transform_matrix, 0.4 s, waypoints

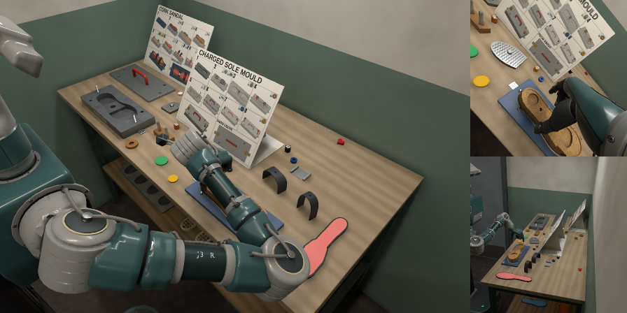R 456 -14 100, -1 0 -100, 96 28 -1, 54, tips 15 0 126, 15 94 127, 6 43 73, -10 40 65, -21 39 58. Base. Camera 46 -519 772, 52 52 -68, 70 -71 -1
matrix: -0.285 0.959 -0.007 0.456 0.959 0.285 -0.004 -0.014 -0.002 -0.008 -1.000 0.100; gripper: 0.054; thumb: 0.015 0.000 0.126; index: 0.015 0.094 0.127; middle: 0.006 0.043 0.073; ring: -0.010 0.040 0.065; little: -0.021 0.039 0.058
base: 0.000 0.000 0.000

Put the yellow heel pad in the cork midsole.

matrix: -0.556 0.831 -0.004 0.441 0.831 0.556 -0.006 0.050 -0.003 -0.006 -1.000 0.099; gripper: 0.049; thumb: 0.015 0.003 0.124; index: 0.015 0.089 0.124; middle: 0.007 0.043 0.075; ring: -0.010 0.040 0.066; little: -0.021 0.039 0.060
